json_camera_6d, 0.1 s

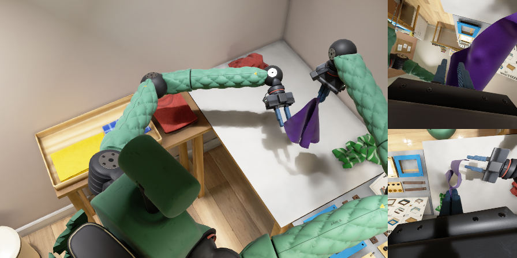R 464 -113 1496, -10 66 75, -61 -63 47, 2. L 371 -25 1661, 22 95 -24, 97 -17 20, 25. Base. Camera 1620, -4 -57 -82
{"right": {"position": [0.464, -0.113, 1.496], "rotation": [-0.784, 0.411, -0.465, -0.612, -0.633, 0.473], "gripper": 0.002}, "left": {"position": [0.371, -0.025, 1.661], "rotation": [-0.145, 0.274, 0.951, 0.966, -0.170, 0.197], "gripper": 0.025}, "base": [0.000, 0.000, 0.000]}

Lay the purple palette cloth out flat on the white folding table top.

{"right": {"position": [0.464, -0.113, 1.496], "rotation": [-0.784, 0.411, -0.465, -0.613, -0.633, 0.474], "gripper": 0.004}, "left": {"position": [0.371, -0.024, 1.661], "rotation": [-0.143, 0.273, 0.951, 0.968, -0.163, 0.192], "gripper": 0.017}, "base": [0.000, 0.000, 0.000]}
